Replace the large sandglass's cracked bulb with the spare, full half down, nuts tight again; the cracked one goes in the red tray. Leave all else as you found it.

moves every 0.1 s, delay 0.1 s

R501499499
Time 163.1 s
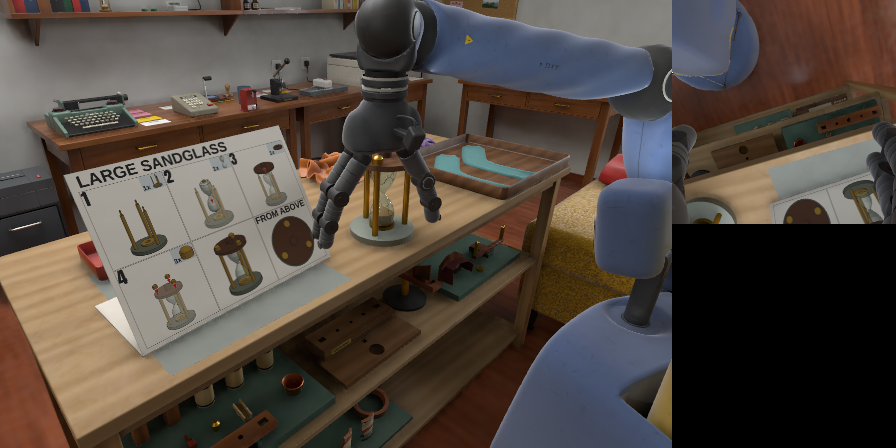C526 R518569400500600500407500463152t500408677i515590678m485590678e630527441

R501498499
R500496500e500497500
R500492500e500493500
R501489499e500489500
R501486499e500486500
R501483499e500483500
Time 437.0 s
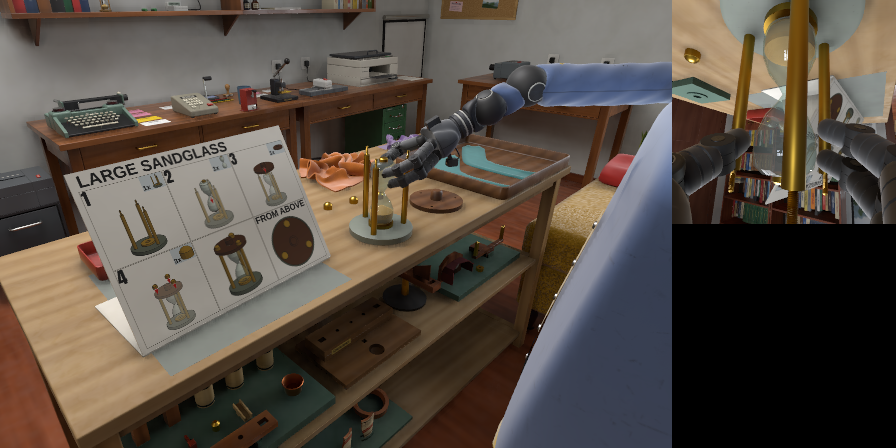C526 R531583494415549482521500402064t500456677i515541678m485544678e713538520

hold
hold
Ri500501500
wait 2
R506499500500500499500
R513499501
R521499502
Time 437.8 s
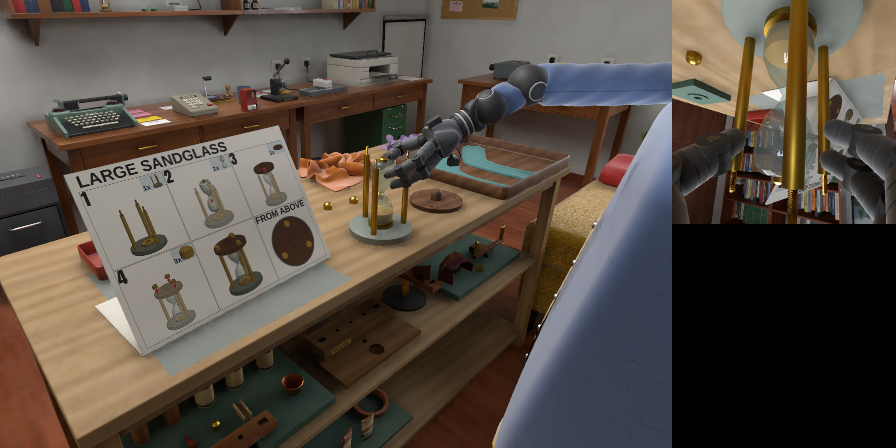C526 R533583494415549482521500402070t500453677i515545678m485545678e714539519

R527499503501500499500
R534496507502500498500
R538494510503499496500
R539493512506497493500
R535493513509495489500
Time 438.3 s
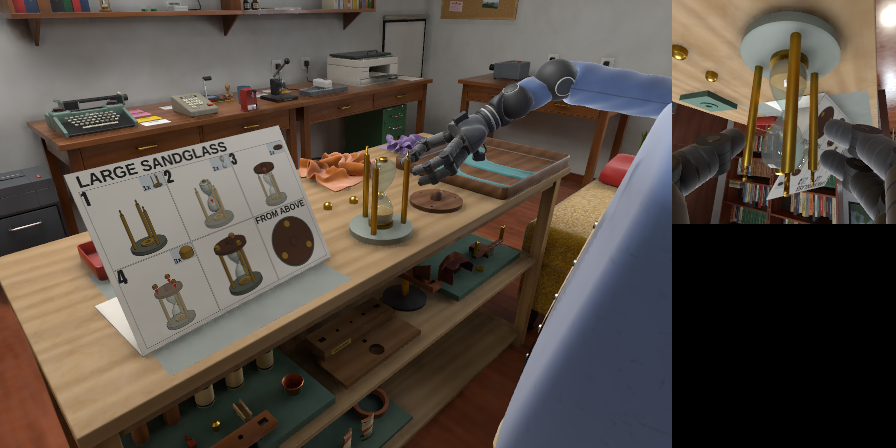C526 R550582498417553483522503402070t500453677i515545678m485546678e728552510

R527494514510493487500
R519497514511493487500
R513499516512492487500
R508500518512492487500
R504501520511491487500
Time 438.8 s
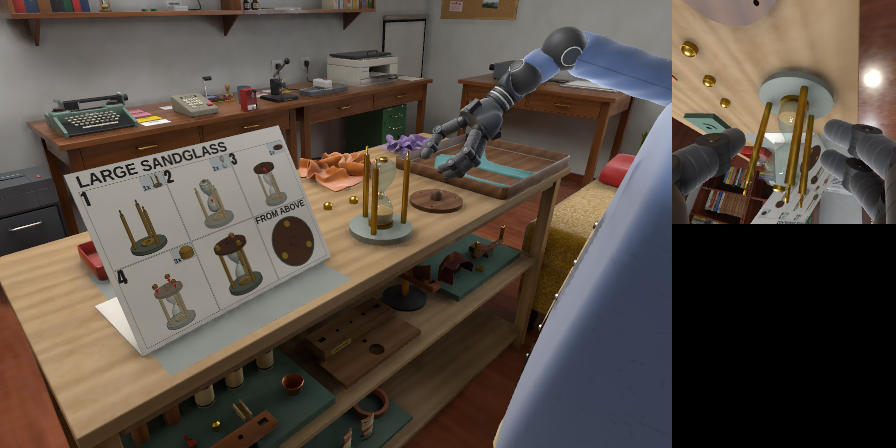C526 R563581507432571485536516408070t500453677i515545678m485546678e727549510

R502503522510490487500
R501504522510490487500e472464514
R500504522510490487500
R500503521510490487500
R500504520510489487500
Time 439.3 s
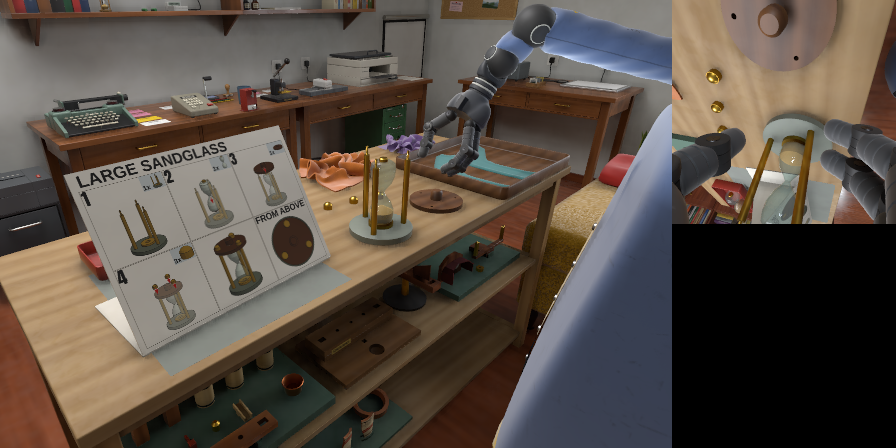C526 R565584519451586489556521420070t500453677i515545678m485546678e714532518

R501506518509489488500
R502507516508489488500
R503510514508488487500
R504512513508488487500
R504515512507488487500e471475506
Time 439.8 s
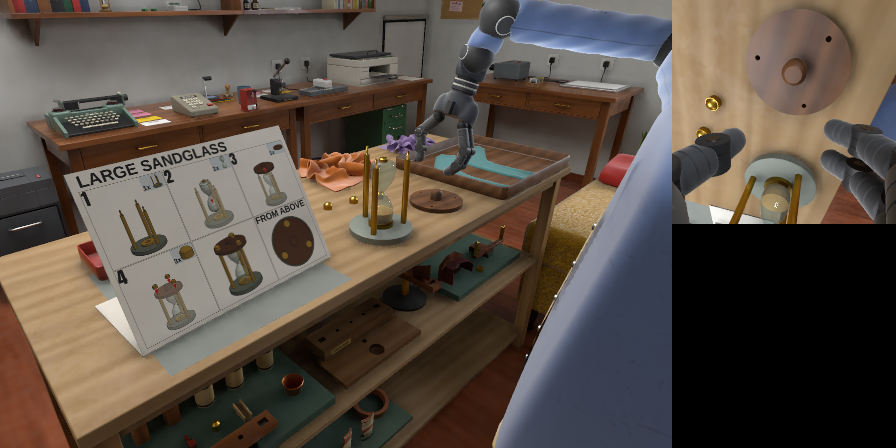C526 R567589529473596494576517437070t500453677i515545678m485546678e698518523

R505517512506488488500e471471503
R505517510505488489500
R504516508504490490500
R503514507503492492500
R502511505502493494500e483492503
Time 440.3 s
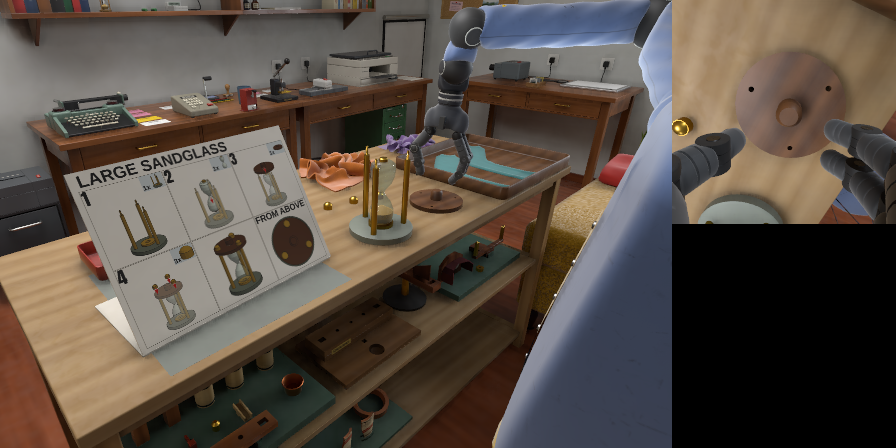C526 R570599535493600498589505455070t500453677i515545678m485546678e684506526

R502508503502495495500
R501505501502496496500e490491499
R501502500
hold
hold
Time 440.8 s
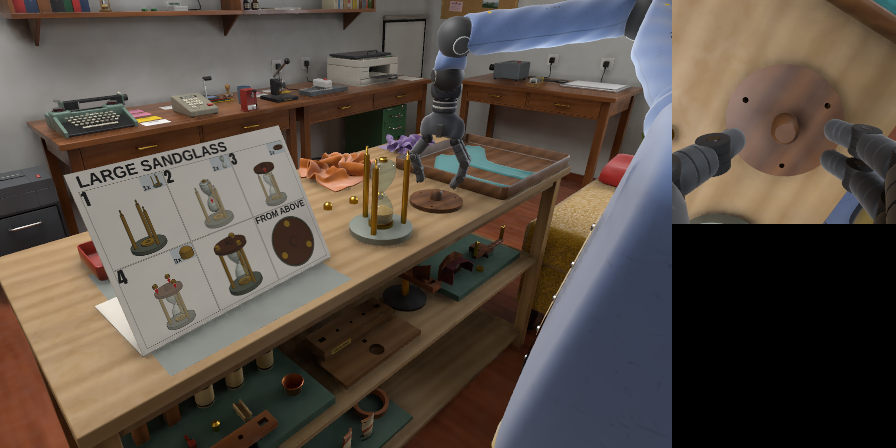C526 R571603537500600500593500462070t500453677i515545678m485546678e677501526

hold
R499501499t500504500i500496500m500496500
R499502499t500512500i500488500m500488500
R499504498t500512500i500488500m500488500
R499506498t500507500i500494500m500493500
R500508499t500504499i500497499m500496499
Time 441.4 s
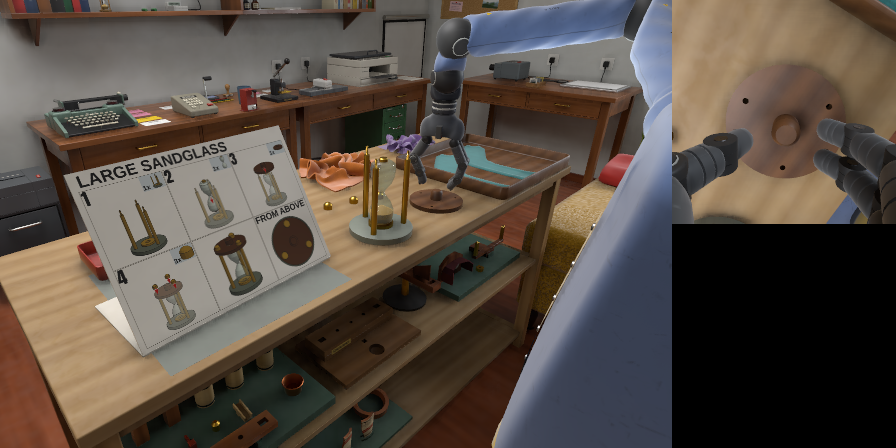C526 R570604537500600500592500462052t500463677i515537678m485537678e676502526

R500508499t500503500i500497500m500496500
R500508499t500504500m500497500e501504502
R500508499t500508498i500494499m500494499
R500507498t500501500i500499500m500499500
R500507498i500499500
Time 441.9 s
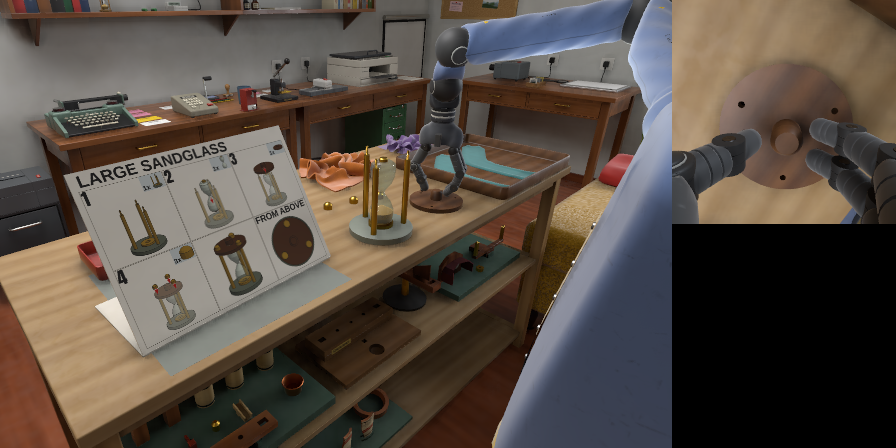C526 R570609537500600500592500462040t500469676i515532678m485531678e676503527

R500505499
R500502499
R500500499
hold
hold
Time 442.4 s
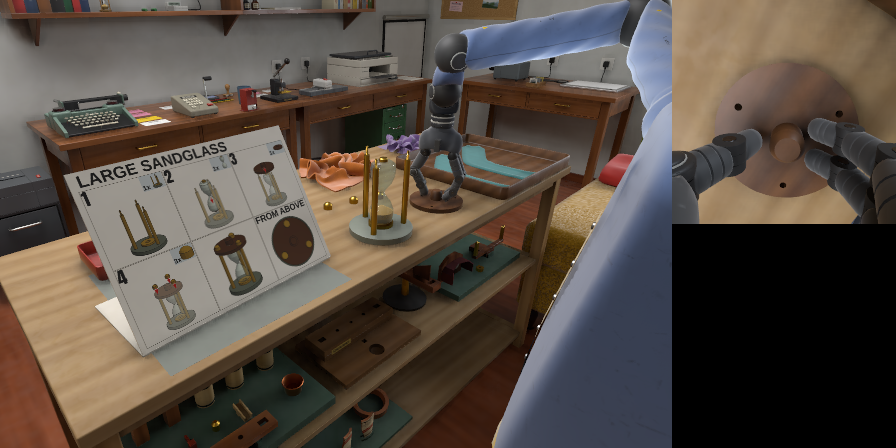C526 R570612537500600500592500462040t500469676i515531678m485531678e675505528

hold
Rt500504500i500496500m500495500
hold
Rt500505500i500496500m500495500
Rt500504500i500496500m500495500
Rt500504500i500496500m500495500
Rt500504500i500496500m500495500
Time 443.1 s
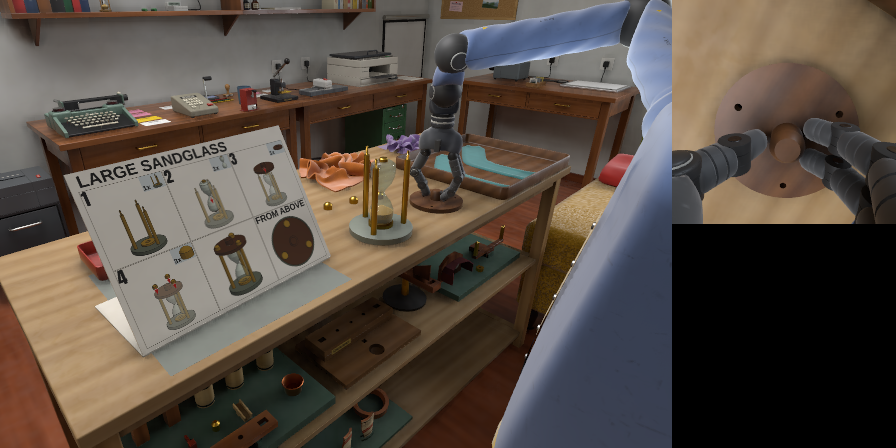C526 R570612537500600500592500462030t500474676i515526678m485525678e675505528

Rt500504500i500496500m500501500
Rt500499500i500496500
Rt500499500i500500501m500501500
Rt500507498i500496499m500492498
Rt500514496i500492497m500488497
Rt500513496
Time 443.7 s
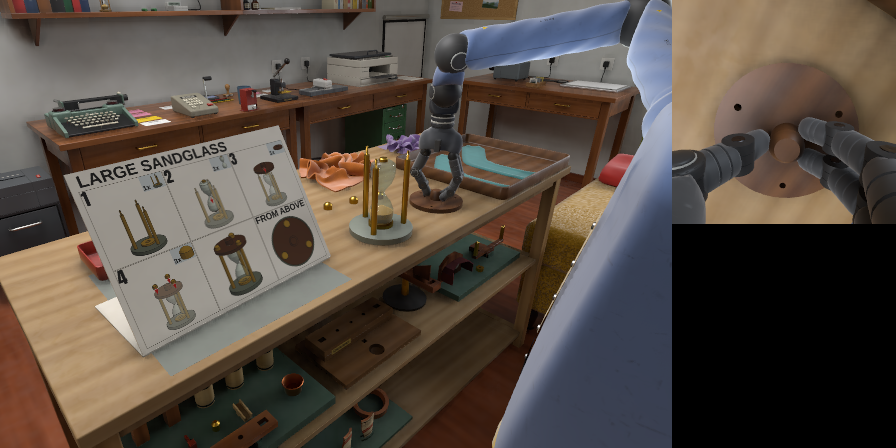C526 R570612537500600500592500462023t500477676i515522678m485523678e675505528

Rt500513495i500491497m500489497
R500496498m500488496
R500492498t500514495i500490497m500487496
R500487498
R500482499t500515495i500489497
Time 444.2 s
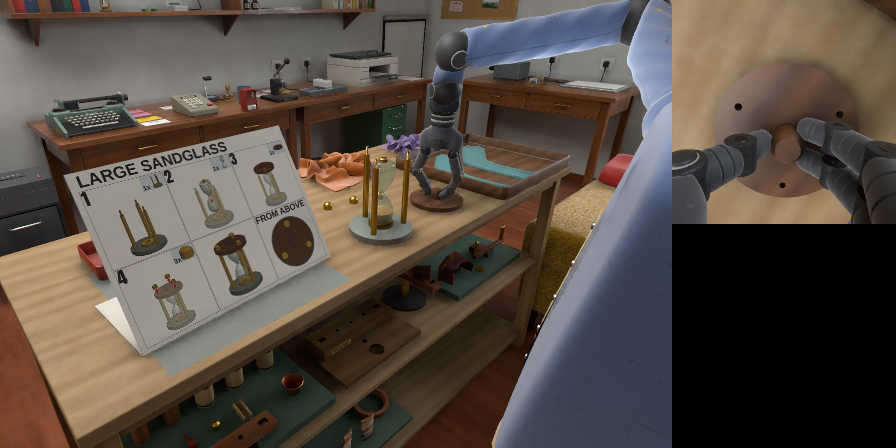C526 R570611537500600500592500462021t500478676i515521678m485522678e676505528

R499477499t500516494i500489496m500486495e502491496
R499472498t500518493i500487496m500484495
R499467498t500518492i500487495m500483494e501482492
R499463497e500473487
R498459496e499472486
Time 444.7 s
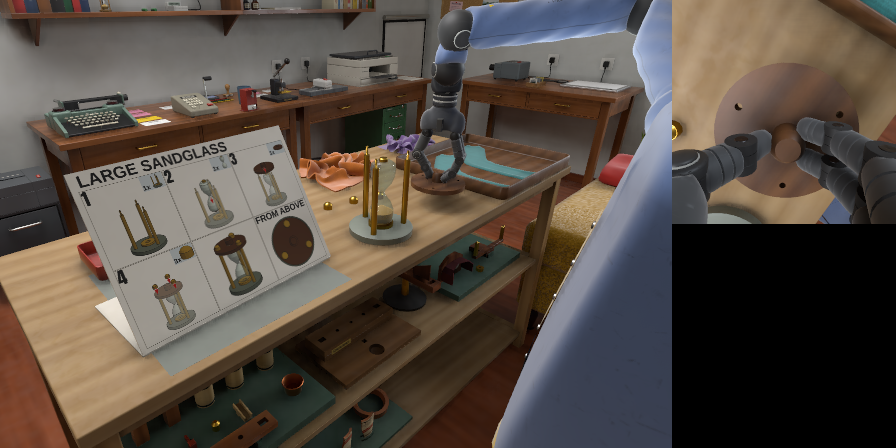C526 R570597537500600500592500462020t500479676i515521678m485522678e677498525

R497459495e498476488
R497460495e497470484
R497461494e496470483
R495460491
R493462490
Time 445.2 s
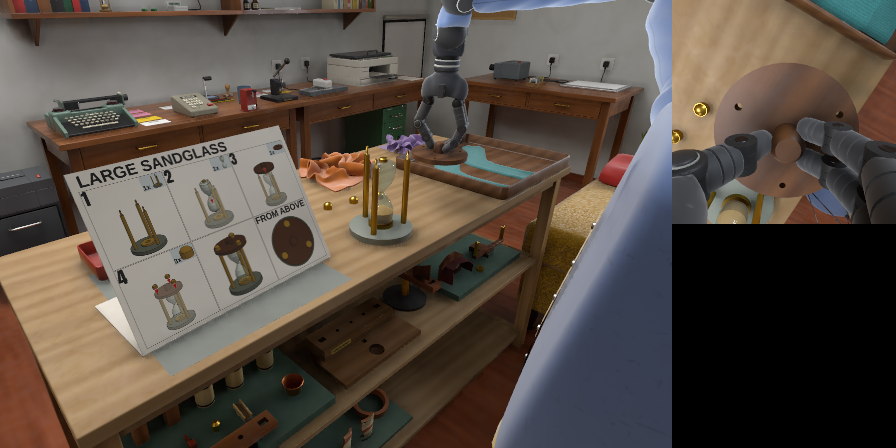C526 R569576534500600500592500462020t500479676i515521678m485522678e676482516

R491464489e492482490
R488466487
R484469482e486474485
R479475479e482468481
R476481476
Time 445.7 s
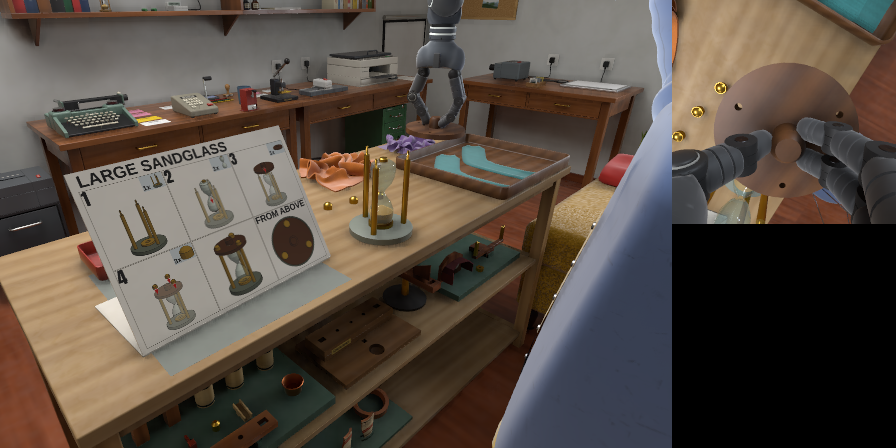C526 R562559527500600500592500462020t500479676i515521678m485522678e671470509

R475489473e480486493
R474495472
R474496471
R474498471e479495499
R473498471
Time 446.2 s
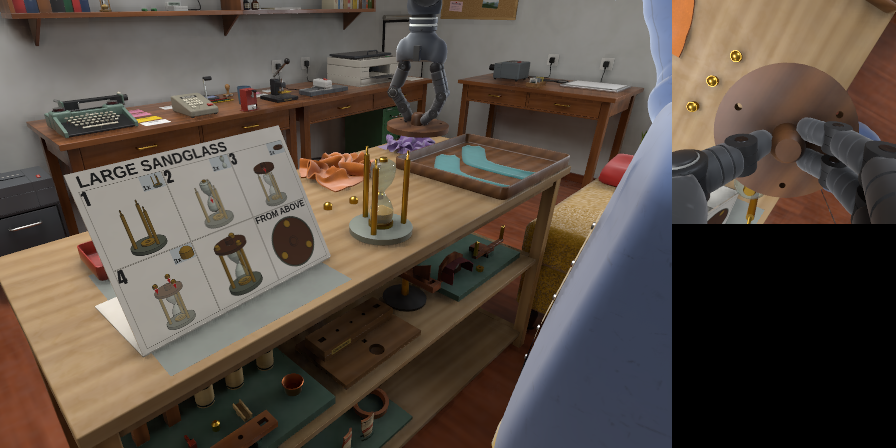C526 R548555513500600500592500462020t500479676i515521678m485522678e658461504

R473498472
R474499472e478495500
R476499474
R478499476
R482503480
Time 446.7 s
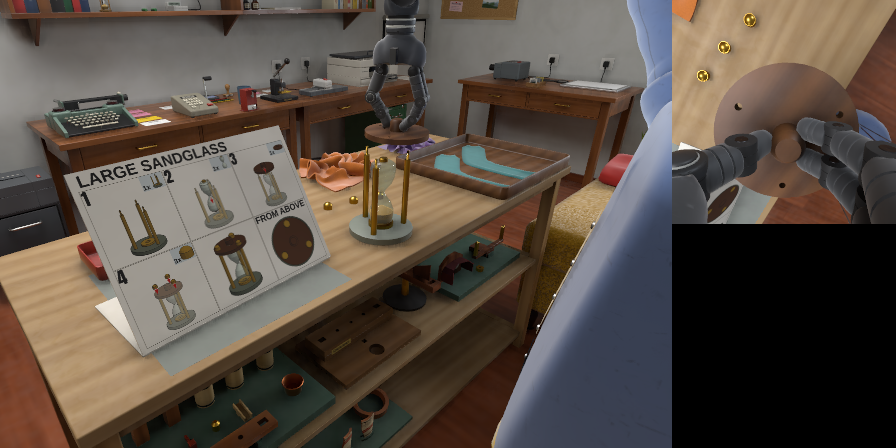C526 R534555499500600500592500462020t500479676i515521678m485522678e645456502

R486508485
R491509489e492504504
R495508493
R497504495
hold
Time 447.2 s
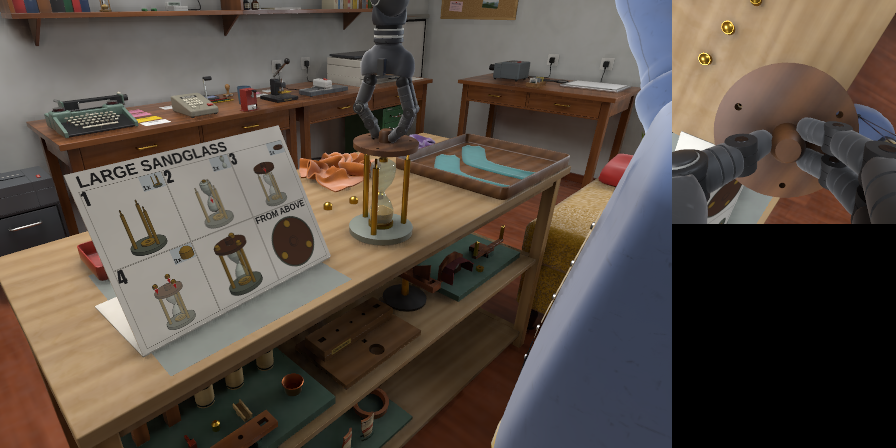C526 R529560493500600500592500462020t500479676i515521678m485522678e638457503

hold
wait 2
R500499499
R499500499499499500500
R499500499499498500500
R499500499500498499500
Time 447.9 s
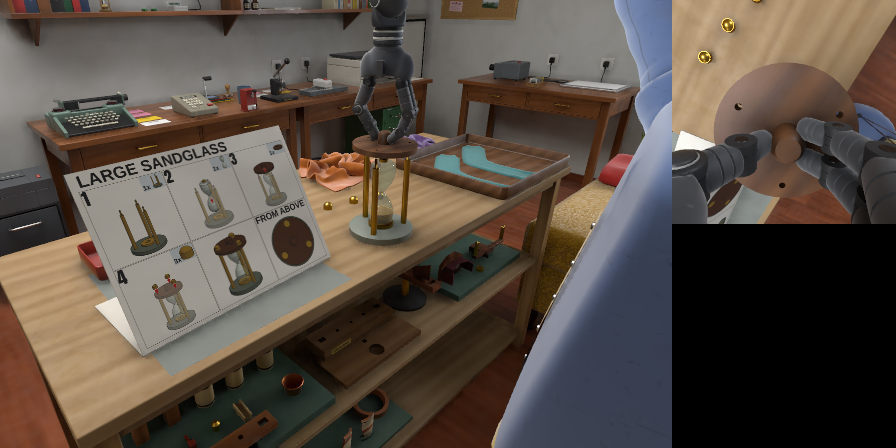C526 R528561493500600499593500462020t500479676i515521678m485522678e637457504

R499501499500499499500
R498501499
R499500499500499500500
hold
hold
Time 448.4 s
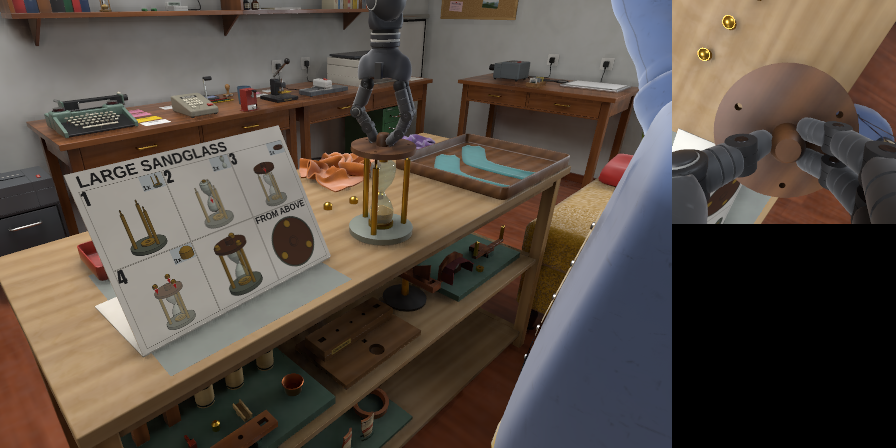C526 R527562494501600499594499465020t500479676i515521678m485522678e636458504

hold
R501498499
R501499499
hold
R500500498
R500500498
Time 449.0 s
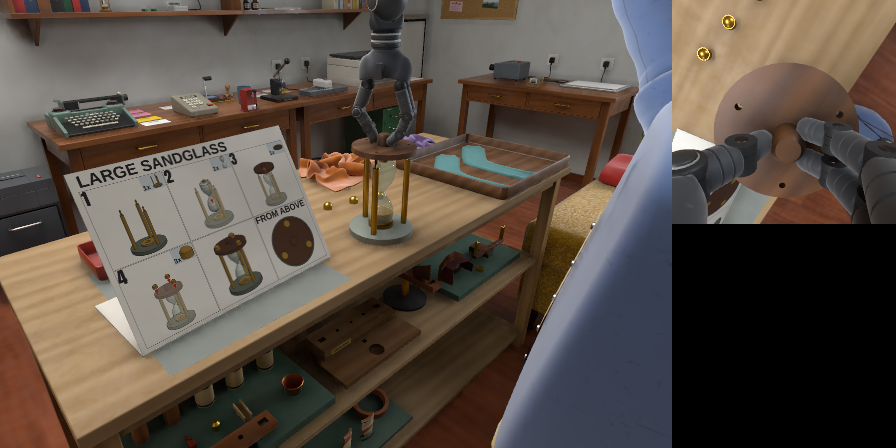C526 R528562494501600499594499465020t500479676i515521678m485522678e636458504

R500501499
R500501499
R501502499
R501502499
R500502499
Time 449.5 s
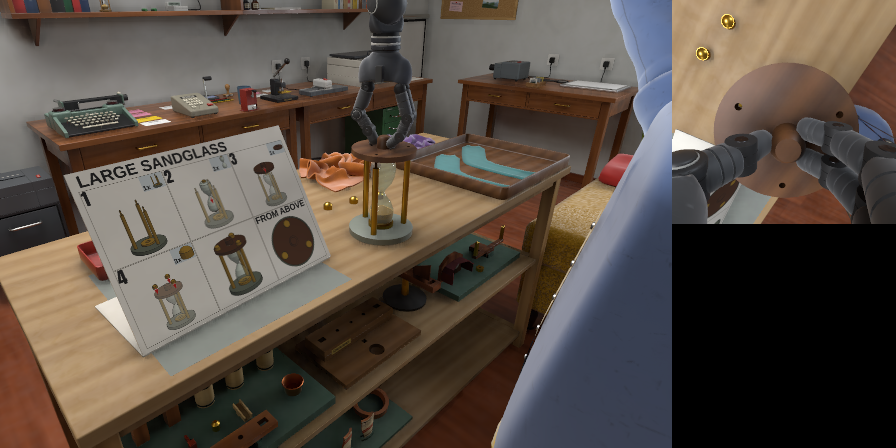C526 R528563494501600499594499465020t500479676i515521678m485522678e636458505

R500502499
R500501499
hold
hold
R500499498
R500500498
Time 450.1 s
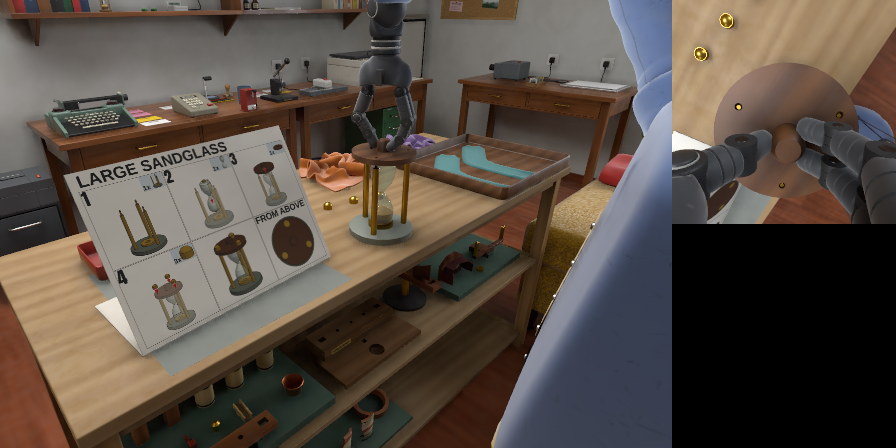C526 R528565494501600499594499465020t500479676i515521678m485522678e636459505

R500501498
R500502499
R500502499
R501501498
R501501498e500501500
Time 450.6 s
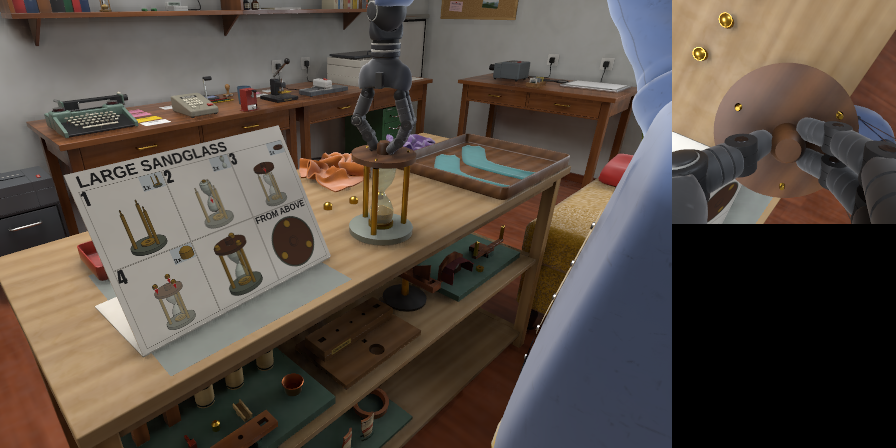C526 R528567494501600499594499465020t500479676i515521678m485522678e635460506

R501501498
R500501498t500517493i500488496m500482493
R500501498
hold
hold
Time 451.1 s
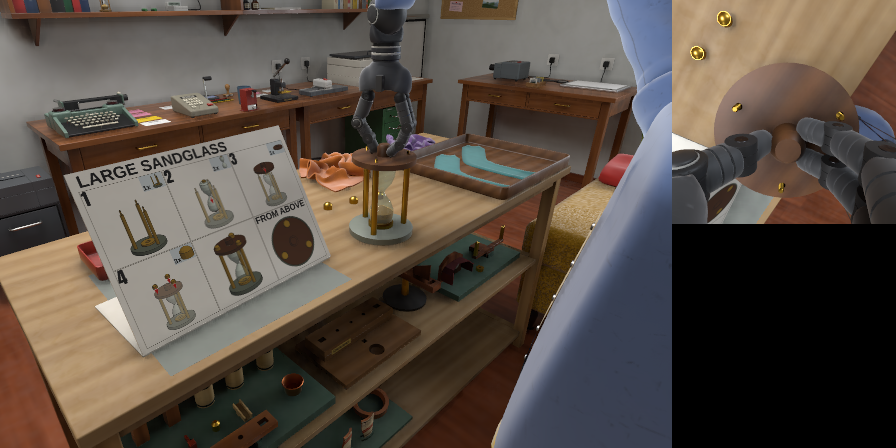C526 R528568494501600499594499465021t500478676i515521678m485522678e635460506

R500500499t500509497i500494498m500491497
Rt500501500i500499500m500500501
Rt500499500i500501500m500501500
Rt500497500i500503500m500503500
Rt500497500i500504500m500503500
Rt500494500i500506500m500505500
Rt500493500i500505500m500505499
Rt500493500m500502499
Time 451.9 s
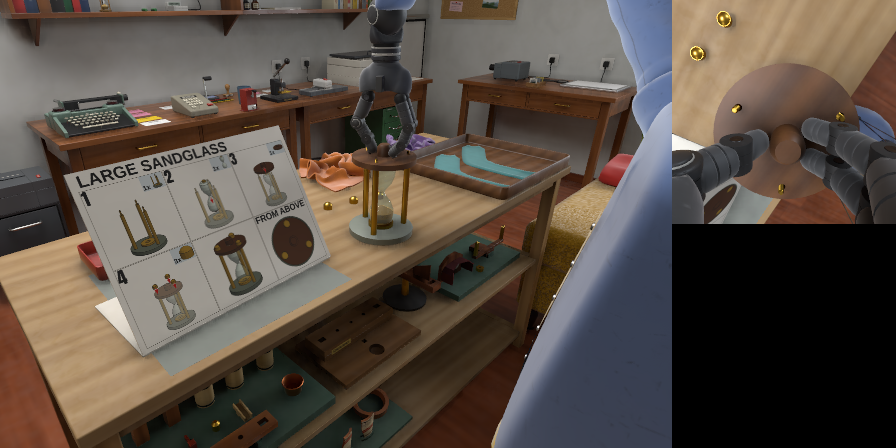C526 R528568494501600499594499465031t500474676i515526678m485528678e635460506

Rt500495500
Rm500499500
hold
Rt500499501
Rt500500501
hold
Rt500501500
R500497498t500501500
R500492498501500501500
R500485498t500502500
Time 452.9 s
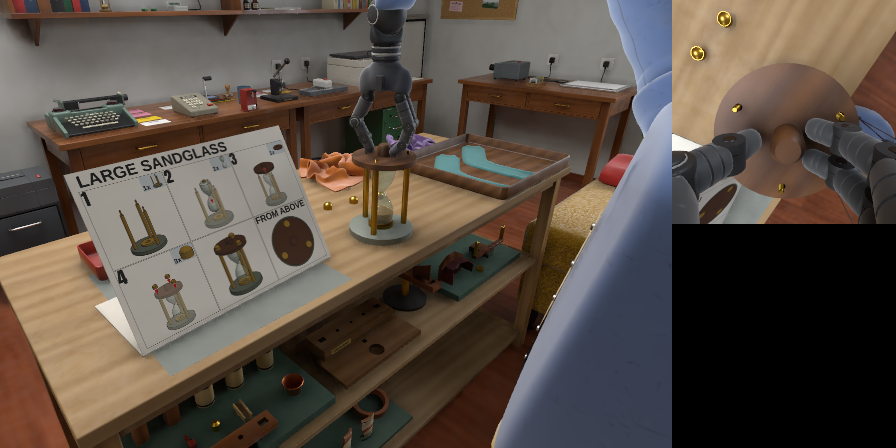C526 R528568494501600499594499465038t500468677i515528678m485528678e636460506

R501479498
R501477504500498500500
R500479515500495500500e504492493
R501484528500492500500
R503491538501488500500
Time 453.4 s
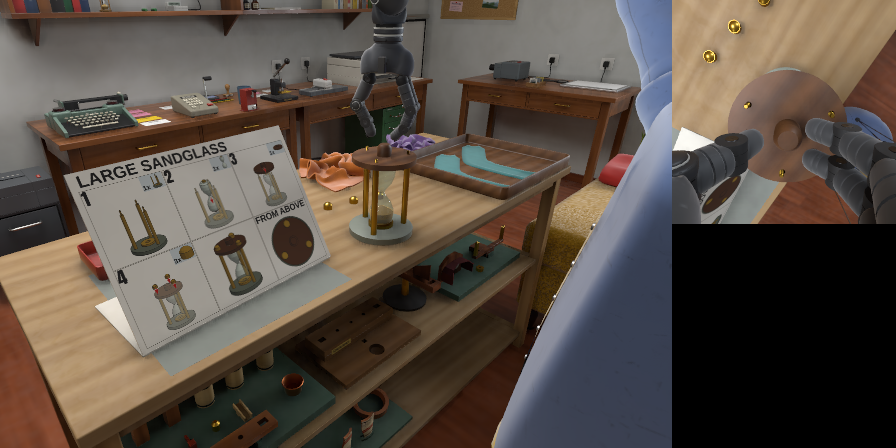C526 R528558497499600499595500468036t500470677i515528678m485528678e638457503

R505499543501486500500
R506505543501485500500
R506509542501484500500e499505505
R505513542501484500500
R504517540501483500500
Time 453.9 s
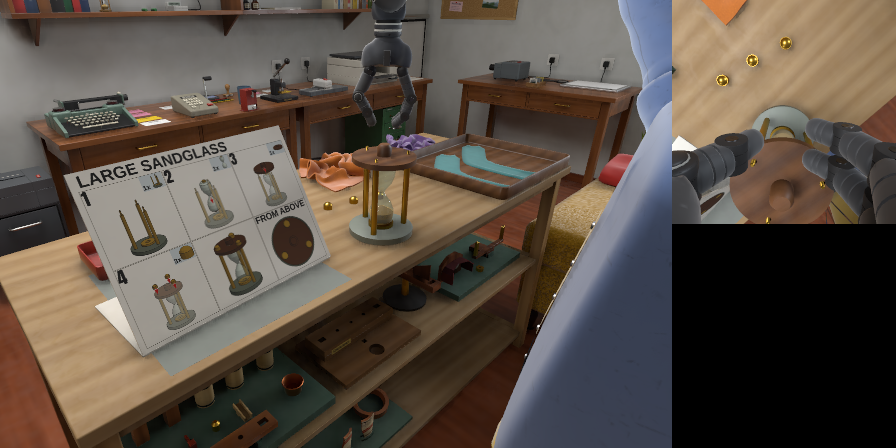C526 R531559519500600499600500493036t500470677i515528678m485528678e640458504

R504522538501481500500
R503526533501478500500
R501532528501476500500e495524520
R499537522502475500500
R499542518501476501500e495531525
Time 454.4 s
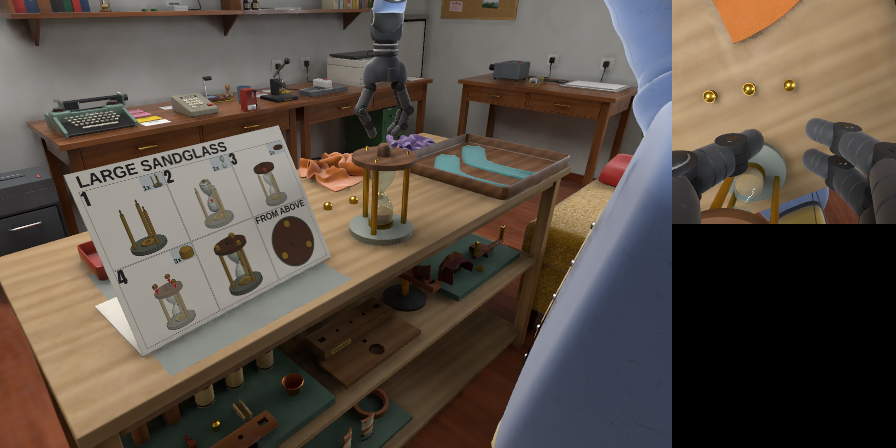C526 R532572539500600499595500531036t500470677i515528678m485528678e637465510

R498542511501480501500e497534526
R499544506501484501500
R500542501501488500500e499536523
R501537498501491500500
R501532499500494501500
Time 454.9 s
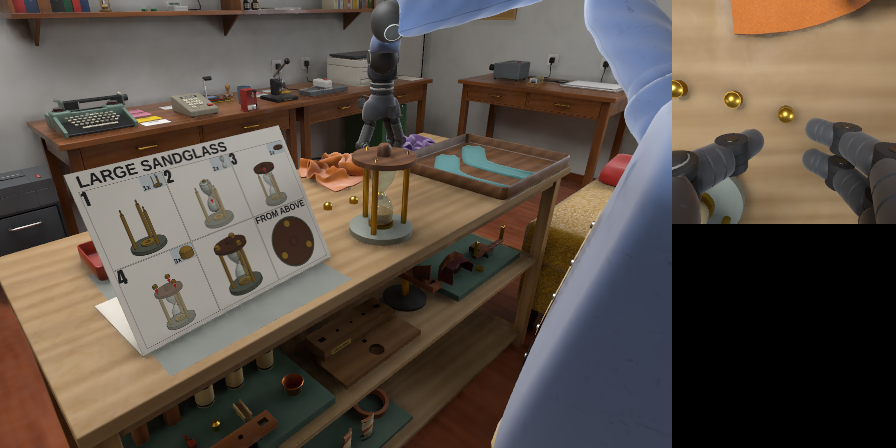C526 R531595545501600499579500561036t500470677i515528678m485528678e635481522

R500525498500496501500
R500519498
R500514498e500517509
R500508499
R500503499
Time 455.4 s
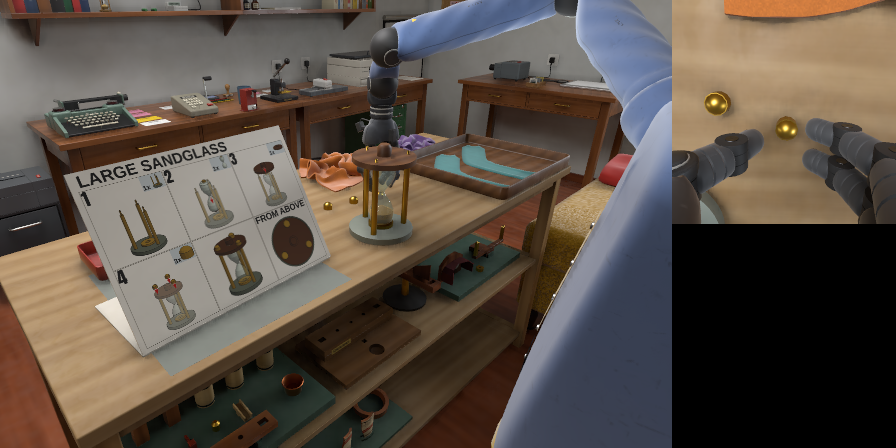C526 R532609545500600499575500566036t500470677i515528678m485528678e635490527

hold
hold
R500498499
hold
hold
R500498499
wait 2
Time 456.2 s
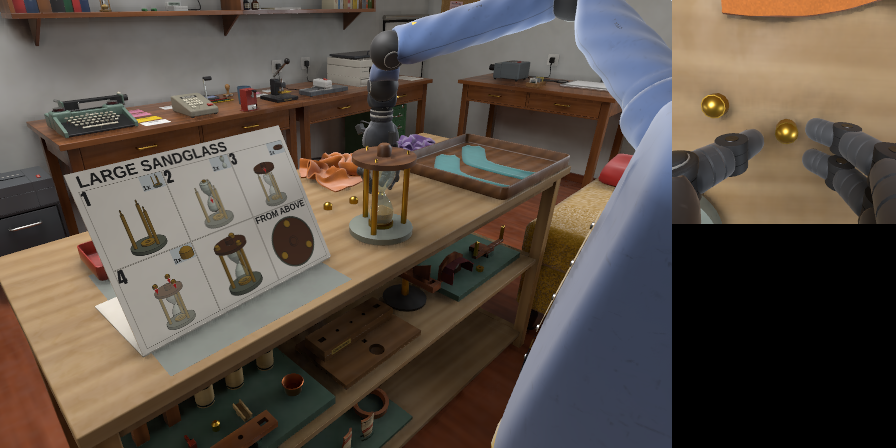C526 R532610545500600499575501566036t500470677i515528678m485528678e635491528

hold
R500500499t500501499
R500501499t500506498i500496499m500497499
R500503499t500503500i500497500m500498500
R500505499t500503500i500497500m500498500
R500506499t500510497i500493498m500492498
R500506499t500501500i500499500m500500501
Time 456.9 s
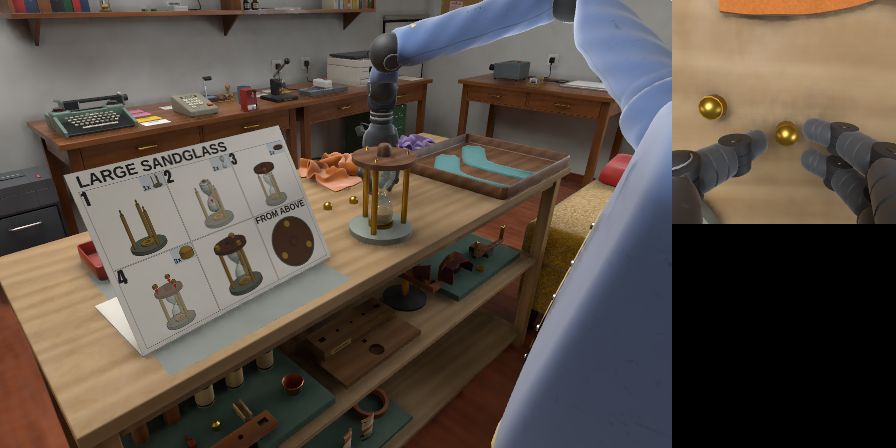C526 R532612545500600499575501566030t500474676i515526678m485526677e635492528

R500506499t500506498i500495499m500495499
R500506498t500495502i500502501m500502501
R500504498i500502501m500501501
R499502499t500495502
hold
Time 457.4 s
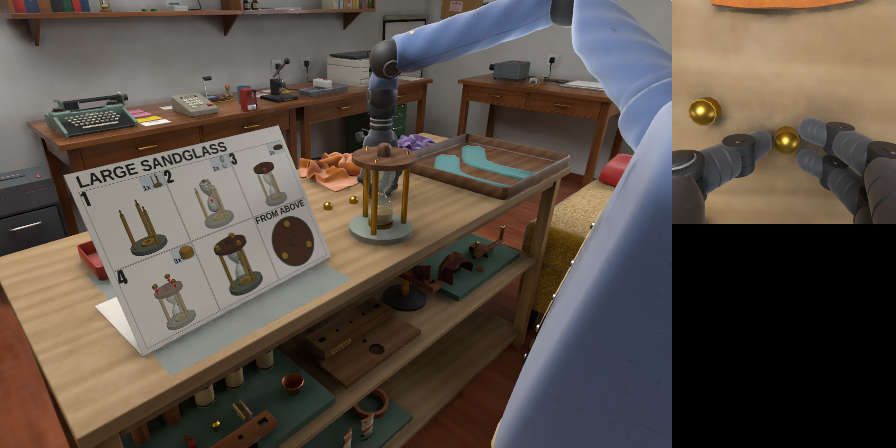C526 R532616545500600499575501566025t500476676i515523677m485523677e634494529

R500499499
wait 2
Rt500505500i500496500m500495500
hold
Ri500496500
Rt500505500i500496500m500495500
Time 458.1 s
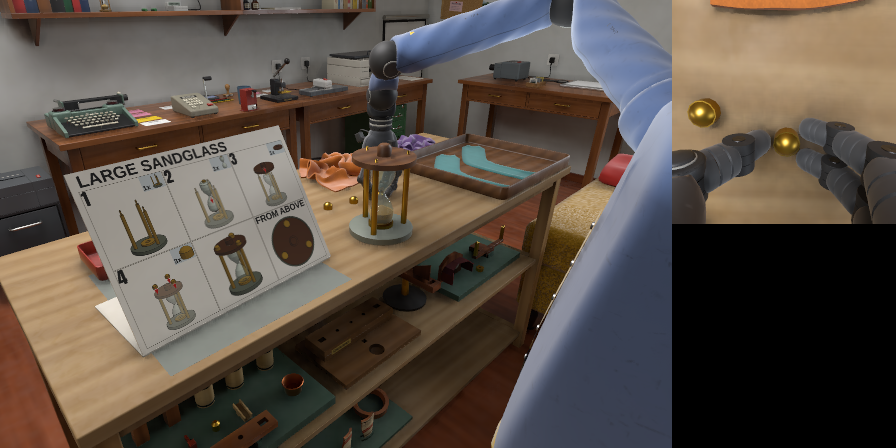C526 R531616545500600499575501566022t500478676i515522678m485521678e634494529

Ri500496500m500495500
Rt500505500i500496500m500495500
Rt500499500i500496500m500500499
R500499498i500496500m500501499
R500498499i500496500
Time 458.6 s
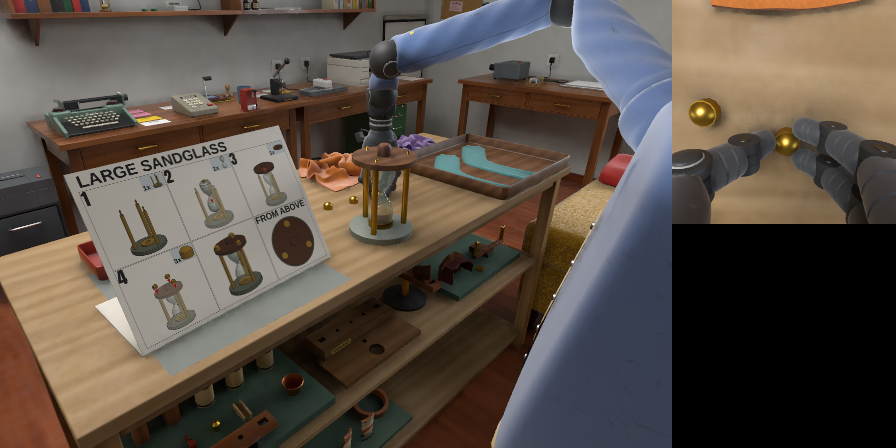C526 R531616545500600499575501566014t500481677i515516678m485518679e634494529

R500495499t500503499i500500499m500497499
R500492498t500507498i500499499m500495499
R500490498
R500489498t500503499m500498500
R499491499t500501500i500499500m500499500
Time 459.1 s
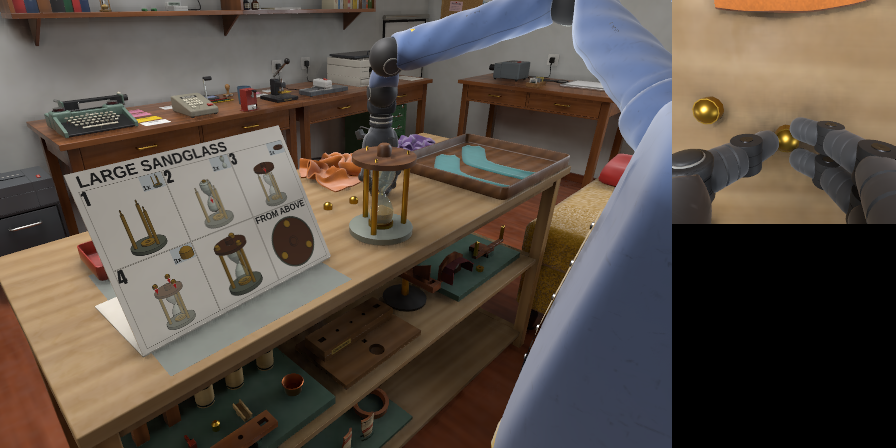C526 R531614545500600499575501566008t500485675i515514677m485516677e635493529

R499494499t500500502i500499501m500499501
Rt500502502i500497501m500497501
Rt500503501i500496501m500497501
Rt500505500i500495500m500495500
Rt500490500i500510500m500508500
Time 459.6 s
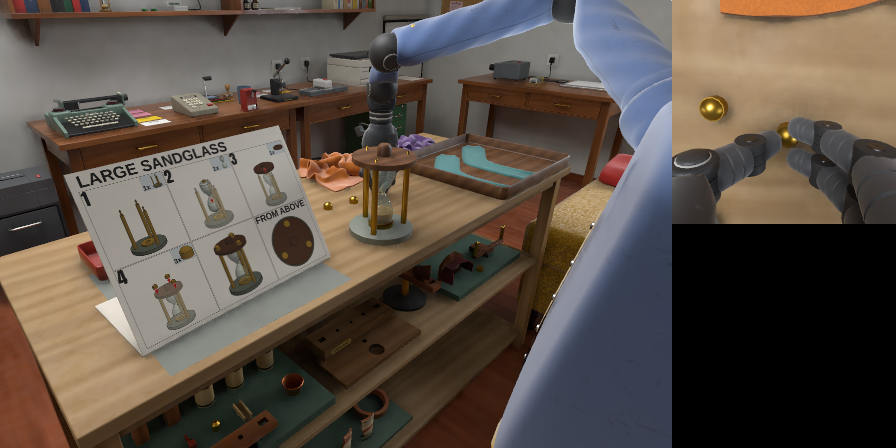C526 R531611545500600499575501566003t500487677i515512678m485513678e635492528

Rt500487500i500513500m500512500
hold
Rm500506500
Rt500498500
hold
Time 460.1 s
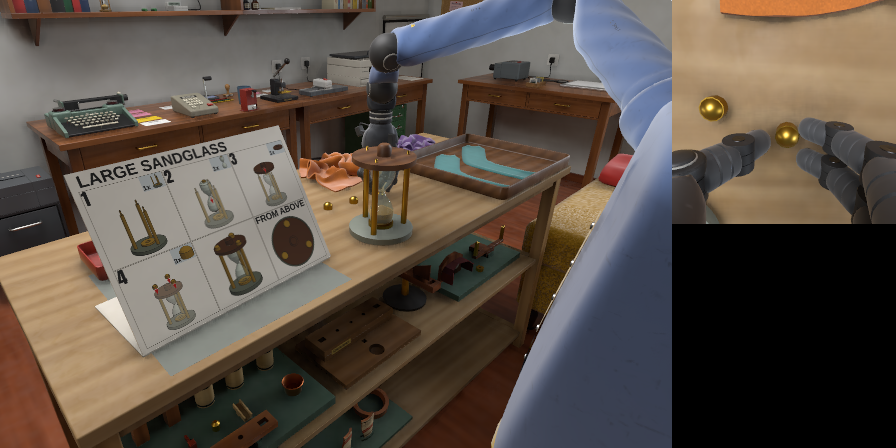C526 R531611545500600499575501566025t500476677i515523678m485523678e635492528

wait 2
R500500499
R500501498
R500503498
R500504498
R500505498
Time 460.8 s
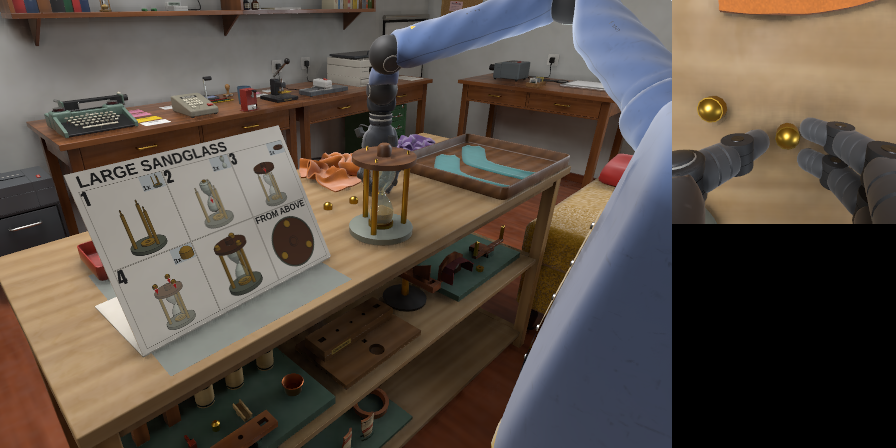C526 R531613545500600499575500566026t500475677i515524678m485524678e635492528

R500506498
R500505499
R500503499
R500501499
hold
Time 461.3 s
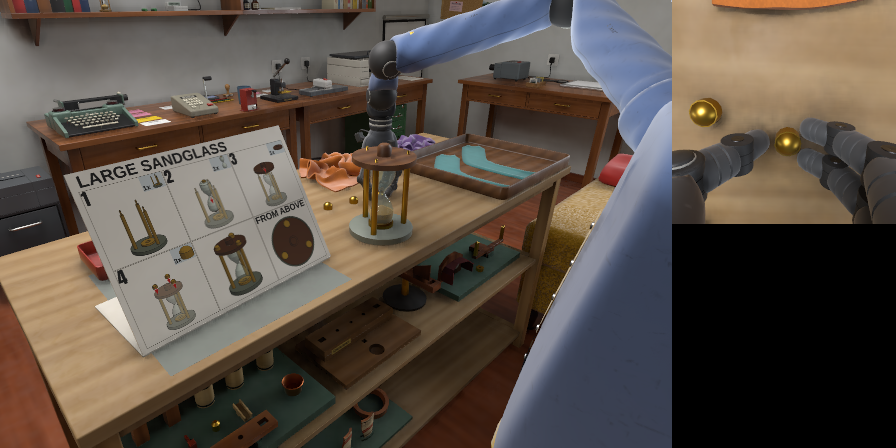C526 R531616545500600499575500566026t500475677i515524678m485524678e634494529

hold
Rt500505500i500495500m500495500
hold
Rt500506500i500495500m500495500
Rt500506500i500495500m500495500
Rt500506500i500495500m500495500
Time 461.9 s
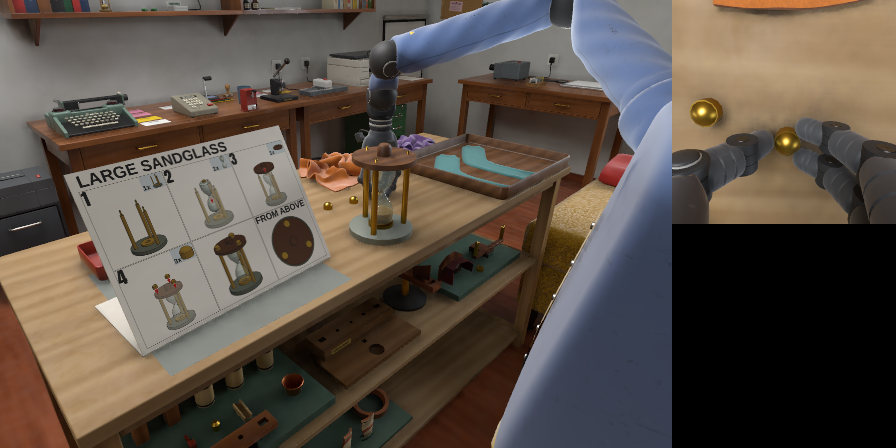C526 R531616545500600499575501566017t500480677i515519678m485519678e634494529

Rt500501500i500495500m500499500
Rt500502499i500499499m500498499
Rt500507497i500496498m500494498
Rt500512495i500493497m500491497
Rt500515494i500491496m500489496
hold
R500499499t500513495i500491497
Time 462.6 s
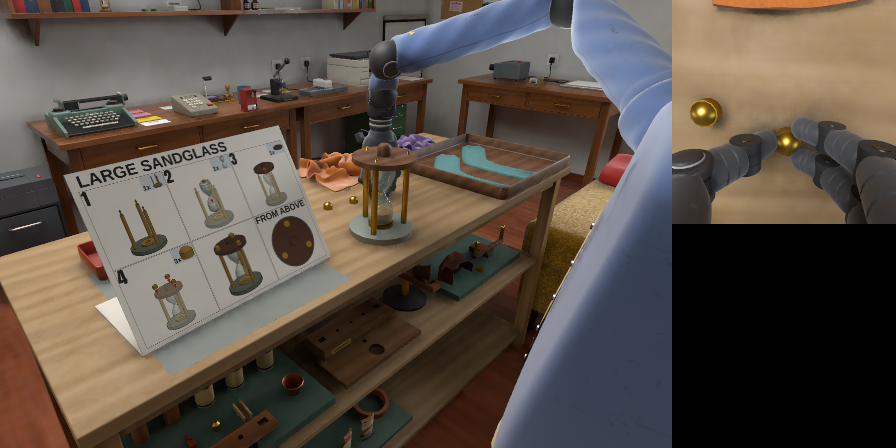C526 R531616545500600499575501566011t500483676i515516678m485517678e634494529

R500498498
R500495498
R500492498
R500490498
R500489498
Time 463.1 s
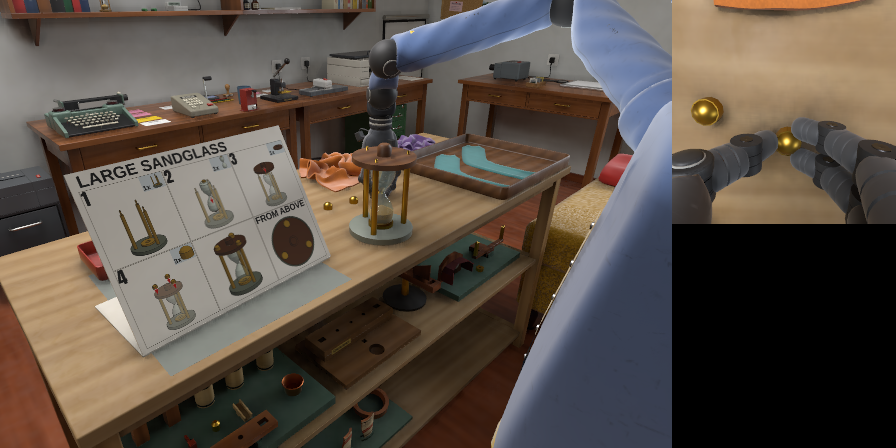C526 R531615545500600499575501566011t500483676i515516678m485517678e634494529

R500491499
R500495499
hold
hold
R500492499
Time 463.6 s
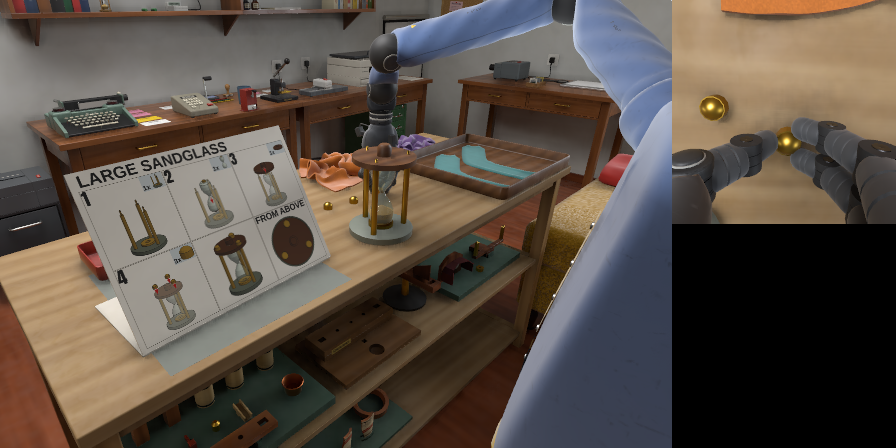C526 R531612545500600499575501566011t500483676i515516678m485517678e635493528

R500484499500499500500
R500476499501498500500
R500470499501497500500
R501462497500495500500e502482490
R502456495500492499500
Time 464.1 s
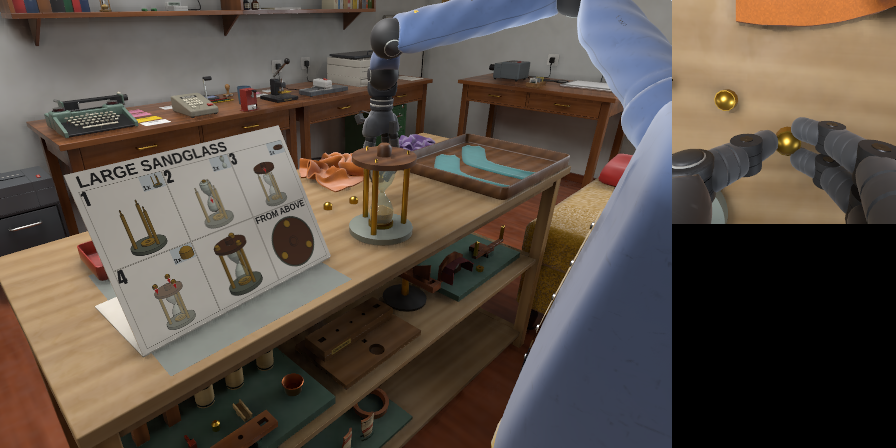C526 R531601545500600500573500569011t500483676i515516678m485517678e636489526

R502452493500490499500
R501453491500488500500
R503455489500484500500e504477485
R505455485500481499500
R506456480500478499500
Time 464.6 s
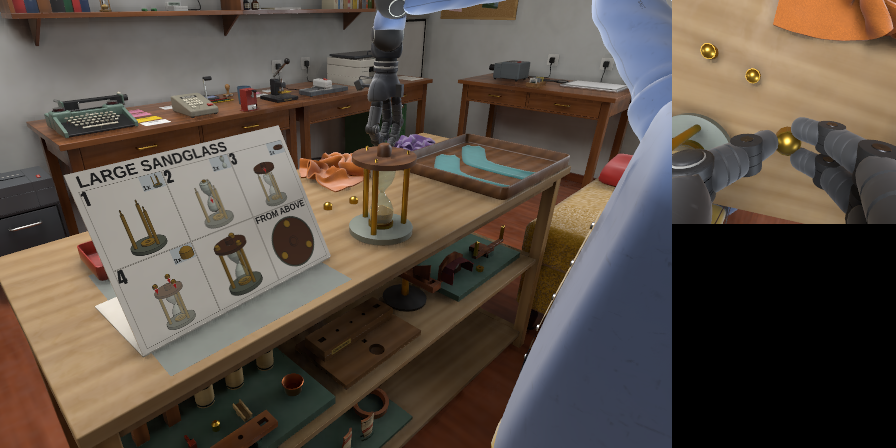C526 R533577541500600500554500584011t500483676i515516678m485517678e640476519

R506460475500476499500e507477482
R507469469500475499500e508470475
R507478462499475499500e509472476
R508483456499477500500
R509486454499480500500
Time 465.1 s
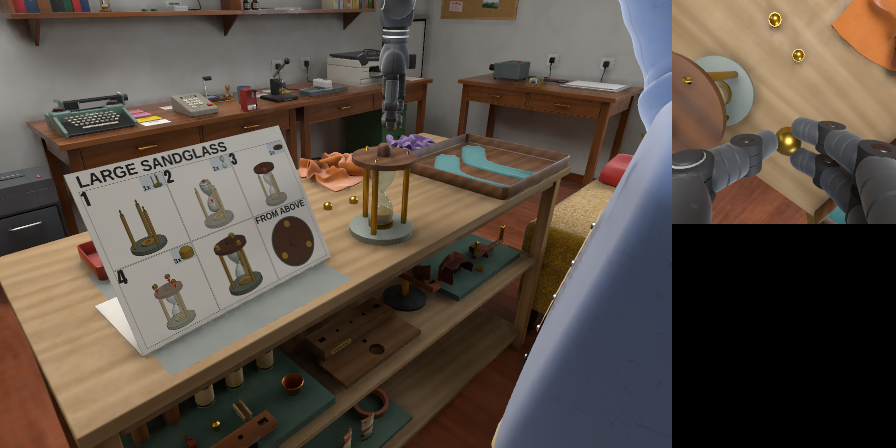C526 R536561525500600500512500599011t500483676i515516678m485517678e644461507

R509490455499482500500e512492490
R508493455499483499500
R507498458500484499500
R507504464499487500500e507506506
R505510473499490500500
